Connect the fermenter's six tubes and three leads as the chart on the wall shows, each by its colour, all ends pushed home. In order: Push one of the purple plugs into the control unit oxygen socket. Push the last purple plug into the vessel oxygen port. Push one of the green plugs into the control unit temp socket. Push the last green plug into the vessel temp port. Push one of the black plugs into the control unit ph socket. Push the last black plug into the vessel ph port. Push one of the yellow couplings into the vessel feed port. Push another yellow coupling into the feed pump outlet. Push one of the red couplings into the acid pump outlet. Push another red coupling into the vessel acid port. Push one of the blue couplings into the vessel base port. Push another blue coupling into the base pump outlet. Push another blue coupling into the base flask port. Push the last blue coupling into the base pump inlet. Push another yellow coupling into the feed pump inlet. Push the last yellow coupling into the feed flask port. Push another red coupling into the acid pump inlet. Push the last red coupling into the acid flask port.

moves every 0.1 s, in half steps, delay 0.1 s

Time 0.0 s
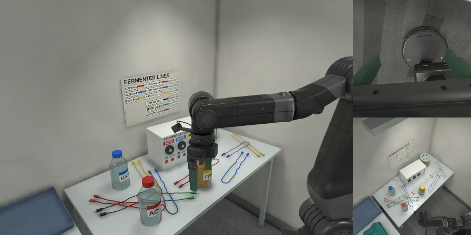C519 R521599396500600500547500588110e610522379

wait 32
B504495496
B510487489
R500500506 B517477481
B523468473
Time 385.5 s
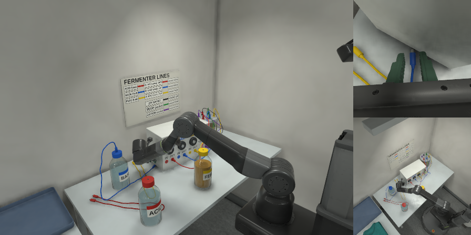C519 R461682557523577560594500465024e513589480

R504534501500502500500
R506524505
R505516507
R506508505
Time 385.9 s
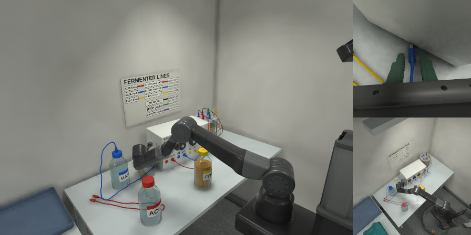C519 R461689557524577560593499464024e511594481

R505502504
hold
R503500500
hold
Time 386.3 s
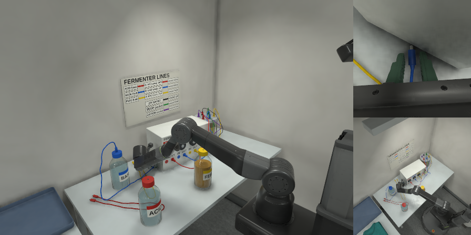C519 R462690558523577560593500464024e512594481

hold
hold
R503496500500500500476
hold
hold
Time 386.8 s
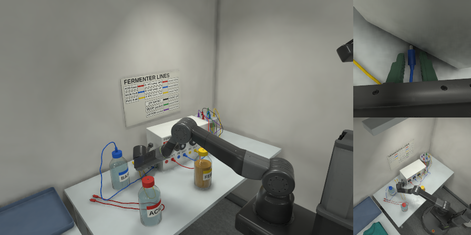C519 R462690558523577560593499464024e512594481

hold
hold
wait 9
R500492497
R500482494
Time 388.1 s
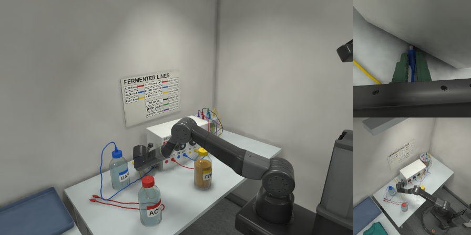C519 R462690558524577560593499464012e512594481

R499464489499498502500
R500448482499496502500
R501434472496490502500
R502426462493486502500
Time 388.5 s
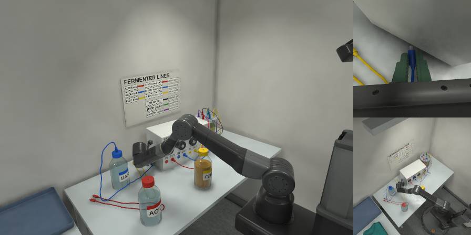C519 R461681555521577560594500467012e515584478

R503422454490482502500
R505420451487478502500
R514420448486478504500
R522422448485478502500
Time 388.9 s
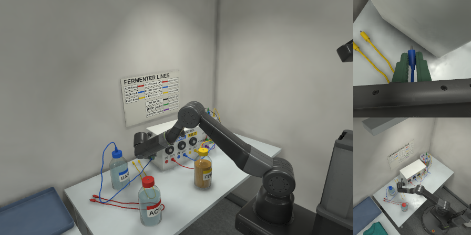C519 R462664545511582556598500481012e524565471

R537426452480478501500
R548430457479478500500
R558434458477478501500
R561440458477478501500
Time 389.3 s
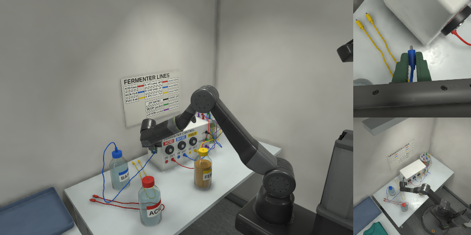C519 R470648534501589545600500499012e539547465

R565446469479476503500
R565456480480474504500
R566468494484474510500
R567476506485474514500
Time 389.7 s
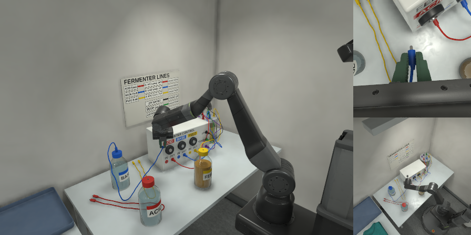C519 R484638528490595530598504518012e556536462

R571482517485472517500
R574486522487472518500
R572488524490474520500
R565490526491478522500
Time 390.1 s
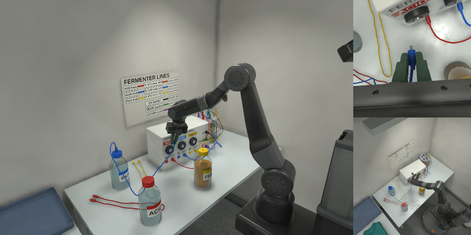C519 R499634532472595517591520537012e571530464

R553496531493482526500
R542502531493486529500
R537506530494490532500
R536506529495492533500
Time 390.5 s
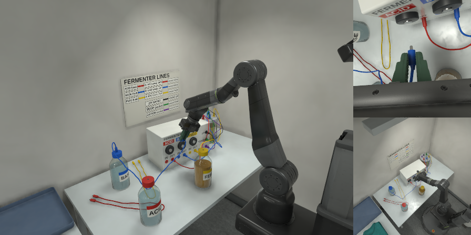C519 R510634539452587507579540546012e578529470

R535506530494494534500
R533506532495494536500
R528512532497498534500
R520516531498502533500
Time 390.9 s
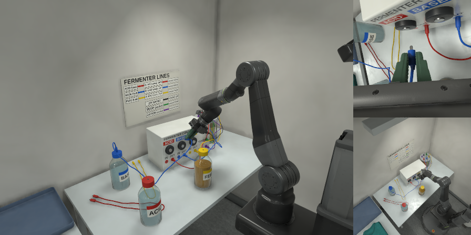C519 R518636546430572502564561547012e583532480

R512522529498508533500
R506526527499512531500
R499536523500512524500
R494546519498510520500
